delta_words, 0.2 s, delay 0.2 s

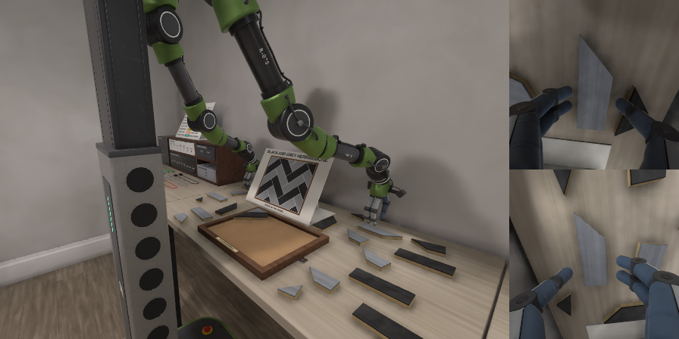R 451 370 831, -1 100 0, -80 -1 -60, 60, tips 0 -39 145, 12 39 146, -12 39 146. L -12 405 1395, -2 100 -2, 75 3 67, 60, tips 0 39 145, 12 -38 146, -12 -38 146. Base. Camera 1235, 0 21 98, 100 1 0

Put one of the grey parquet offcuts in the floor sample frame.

R right 0 close 1t500500500i500500500m500500500 L left 1 down 7 tipaway 0 open 1t500500500i500500500m500500500 B500500500
